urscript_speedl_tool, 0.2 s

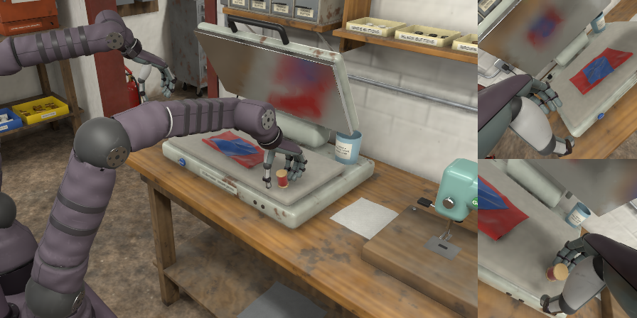R 106 622 1003, 0 100 0, 73 0 69, 56, tips 15 6 140, 21 77 140, 4 78 140, -13 78 136, -27 81 121. L -256 481 1268, 1 100 0, -84 1 -55, 56, tips 15 -6 139, 21 -77 140, 4 -77 140, -13 -78 136, -27 -81 121. Camera 1498, 0 49 87, 100 0 0

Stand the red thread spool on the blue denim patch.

speedl(in_tool([-0.008, 0.035, 0.004, 0.00, 0.00, 0.00]), a=5) # right
rq_move(129) # right
set_thumb([0.000, 0.000, 0.000]) # right
set_index([0.000, 0.000, 0.000]) # right
set_middle([0.000, 0.000, 0.000]) # right
set_ring([0.000, 0.000, 0.000]) # right
set_little([0.000, 0.000, 0.000]) # right
speedl(in_tool([0.000, 0.000, 0.000, 0.00, 0.00, 0.00]), a=5) # left
rq_move(130) # left
set_thumb([0.000, 0.000, 0.000]) # left
set_index([0.000, 0.000, 0.000]) # left
set_middle([0.000, 0.000, 0.000]) # left
set_ring([0.000, 0.000, 0.000]) # left
set_little([0.000, 0.000, 0.000]) # left
